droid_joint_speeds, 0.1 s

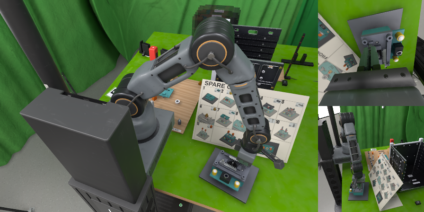R joints 82 43 112 0 24 21, 115 -409 120, 0 0 -100, -97 23 0, 5. Torso joints 592. Base. Camera -363 -300 851, 63 31 -71, 37 -93 -7

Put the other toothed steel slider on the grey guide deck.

[-0.01, 0.08, -0.02, 0.00, -0.06, 0.01, 1.00, 0.000, 0.000, 0.000, 0.00]
